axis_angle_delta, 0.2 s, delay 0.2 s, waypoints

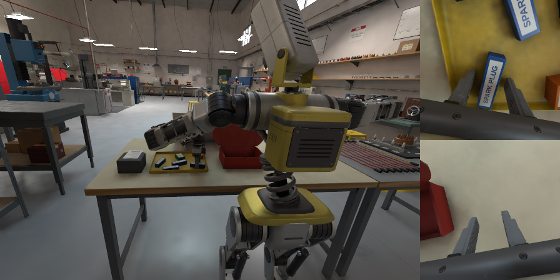R 422 -285 203, 34 0 -94, 0 -100 0, 39. L 404 277 20, 0 0 -100, 98 -19 0, 50. Base. Camera -512 311 485, 94 -10 -32, -9 -99 5

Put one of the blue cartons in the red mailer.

right position: 0.0 0.1 -0.1; rotation: 0.66 -0.37 -0.65 0.3
left position: 0.0 0.0 0.1; rotation: 0.00 -0.03 1.00 0.5; gripper: 1.3
base: 0.0 0.0 0.0
